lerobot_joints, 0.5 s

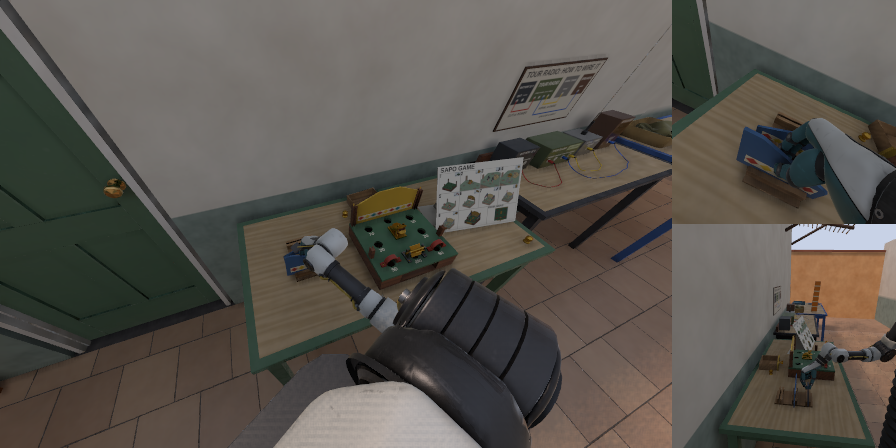R joints -1 19 98 15 -57 34, 469 -328 91, 13 28 -95, 91 -42 0, 0, tips 15 39 125, 24 55 125, 7 54 126, -10 42 57, -21 38 54. Torso joints 440. Base. Head -46 46. Camera 47 -62 784, 48 -50 -72, -72 -70 0
{"j1.pos": -0.6, "j2.pos": 19.5, "j3.pos": 98.2, "j4.pos": 15.3, "j5.pos": -56.7, "j6.pos": 34.3, "grip.pos": 0, "thumb_x.pos": 14.9, "thumb_y.pos": 39.2, "thumb_z.pos": 124.7, "index_x.pos": 23.6, "index_y.pos": 54.7, "index_z.pos": 125.0, "middle_x.pos": 7.0, "middle_y.pos": 54.3, "middle_z.pos": 125.6, "ring_x.pos": -9.6, "ring_y.pos": 41.6, "ring_z.pos": 56.8, "little_x.pos": -20.7, "little_y.pos": 38.4, "little_z.pos": 54.2, "t1.pos": 439.7, "forward.pos": 0.0, "left.pos": 0.0, "turn_left.pos": 0.0, "pan.pos": -45.8, "tilt.pos": 45.9}

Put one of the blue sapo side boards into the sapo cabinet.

{"j1.pos": 2.3, "j2.pos": 27.1, "j3.pos": 114.4, "j4.pos": 19.7, "j5.pos": -74.7, "j6.pos": 41.5, "grip.pos": 0, "thumb_x.pos": 18.1, "thumb_y.pos": 66.2, "thumb_z.pos": 112.9, "index_x.pos": 20.9, "index_y.pos": 43.2, "index_z.pos": 120.7, "middle_x.pos": 5.5, "middle_y.pos": 42.8, "middle_z.pos": 119.3, "ring_x.pos": -10.0, "ring_y.pos": 41.0, "ring_z.pos": 57.1, "little_x.pos": -20.3, "little_y.pos": 38.5, "little_z.pos": 54.4, "t1.pos": 439.8, "forward.pos": 0.0, "left.pos": 0.1, "turn_left.pos": 0.0, "pan.pos": -45.8, "tilt.pos": 45.9}
